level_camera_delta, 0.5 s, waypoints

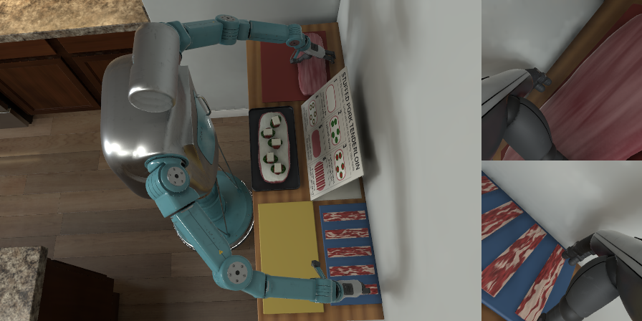R 221 1450 117, 0 100 -1, 100 0 4, 96, tips 15 -13 123, 21 106 124, 4 106 125. L 180 1491 1071, -7 99 12, -100 -7 -1, 96, tips 15 36 107, 21 -130 107, 4 -130 108. Base. Camera 2367, -9 92 38, 100 9 0

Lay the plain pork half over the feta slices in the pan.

R500500500t500500500i500499500m500500500 L483516500500500500500t500500500i500500500m500500500 B500500500
